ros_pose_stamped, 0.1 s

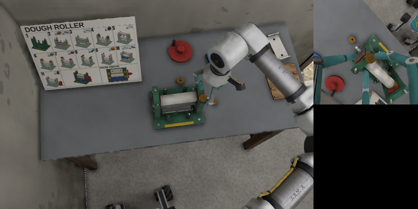R 476 -392 215, 0 0 -100, -10 100 0, 44, tips 0 -28 199, 25 14 199, -25 14 200. Base. Camera 182 -110 1179, 30 -9 -95, -30 -95 0
pose: {position: {x: 0.4755, y: -0.3924, z: 0.2152}, orientation: {x: 0.048, y: -0.999, z: 0.000, w: 0.000}}
gripper: {position: 0.0438}
thumb: {thumb_x: 0.0000, thumb_y: -0.0281, thumb_z: 0.1994}
index: {index_x: 0.0245, index_y: 0.0142, index_z: 0.1992}
middle: {middle_x: -0.0247, middle_y: 0.0142, middle_z: 0.1998}
base: {forward: 0.0000, left: 0.0000, turn_left: 0.000}

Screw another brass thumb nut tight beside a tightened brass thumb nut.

pose: {position: {x: 0.4828, y: -0.4176, z: 0.2247}, orientation: {x: 0.296, y: -0.955, z: 0.001, w: -0.003}}
thumb: {thumb_x: 0.0000, thumb_y: -0.0276, thumb_z: 0.1995}
index: {index_x: 0.0246, index_y: 0.0143, index_z: 0.1991}
middle: {middle_x: -0.0247, middle_y: 0.0140, middle_z: 0.1998}
base: {forward: 0.0001, left: 0.0000, turn_left: 0.000}
